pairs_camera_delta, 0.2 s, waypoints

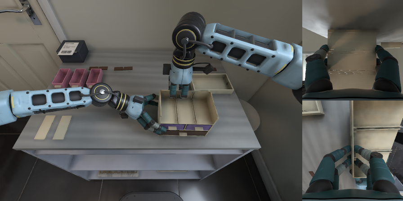R 88 -27 511, 0 60 80, -4 80 -60, 2, tips 19 -9 132, 19 9 132, -19 9 132, -19 -9 132. L 34 52 533, 88 31 35, 4 -80 60, 104, tips 19 58 132, 19 -62 132, -19 -68 129, -19 64 131. Base. Head 0 53. Camera 517, 0 -60 -80

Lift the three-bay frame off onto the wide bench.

R: position x=+0 y=-1 z=-1 grip=-2 thumb thumb_x=+0 thumb_y=+20 thumb_z=-11 index index_x=+0 index_y=-31 index_z=-19 middle middle_x=+0 middle_y=-27 middle_z=-17 ring ring_x=+0 ring_y=+27 ring_z=-18 | L: position x=+0 y=+0 z=+0 rotation rx=+0.0 ry=+0.0 rz=+0.0 grip=-15 thumb thumb_x=+0 thumb_y=-20 thumb_z=+3 index index_x=+0 index_y=+35 index_z=+4 middle middle_x=+0 middle_y=+20 middle_z=+6 ring ring_x=+0 ring_y=-21 ring_z=+5 | base forward=+0 left=+0 turn_left=+0.0
